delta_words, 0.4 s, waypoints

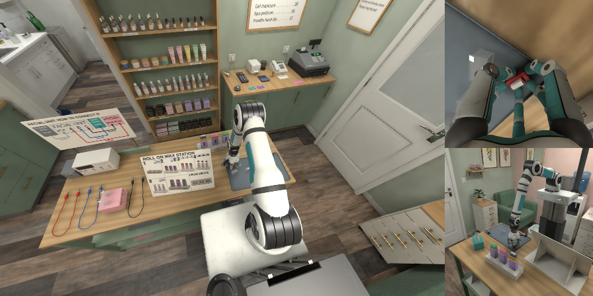R 73 983 585, 0 100 1, 15 -1 99, 29, tips 0 -23 147, 29 -10 147, 13 18 147, -13 18 147, -30 -9 147. Base. Head -14 53. Camera 1002, 0 80 60, 100 0 0

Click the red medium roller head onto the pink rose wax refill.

R right 0 close 25t500507499i495502498m495494497r505493497l505501498 B500500500
